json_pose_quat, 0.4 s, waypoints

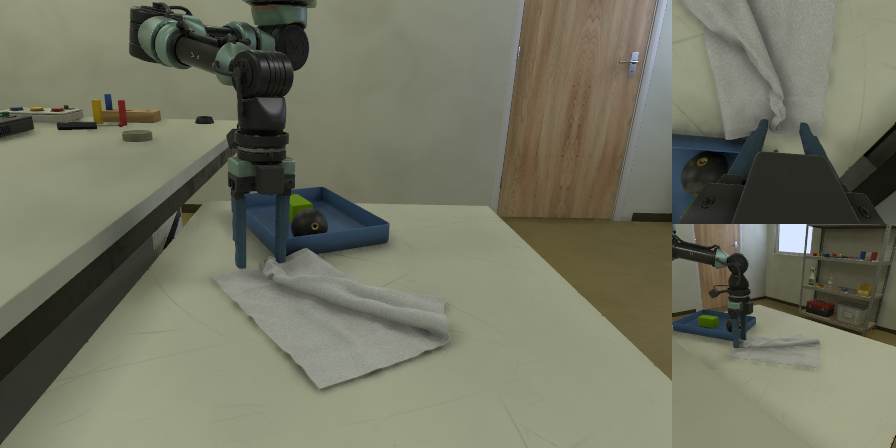R 529 15 750, 2 -3 -100, 45 -89 3, 46. Camera 1189 103 1019, -95 2 -32, 1 100 2
{"arm": {"position": [0.529, 0.015, 0.750], "rotation": [0.015, 0.972, 0.234, 0.006], "gripper": 0.046}}

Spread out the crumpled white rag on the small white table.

{"arm": {"position": [0.536, 0.002, 0.760], "rotation": [0.018, 0.973, 0.229, 0.000]}}
